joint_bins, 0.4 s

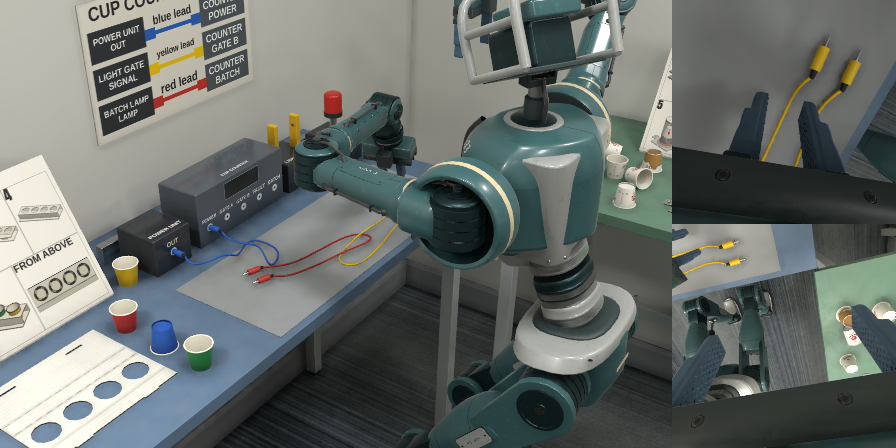R joints -4 125 35 100 -48 109 -150, 329 -350 355, 0 0 -100, 0 -100 0, 110. L joints 90 -4 -90 81 87 -72 9, 418 -174 72, 7 -31 -95, -97 -23 0, 28. Torso joints 316. Base. Camera -502 1324 940, 51 -71 -49, -82 -58 -2

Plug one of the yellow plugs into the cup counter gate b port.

128 130 129 125 129 129 127 255 121 101 120 98 135 137 95 65 125 128 128 128
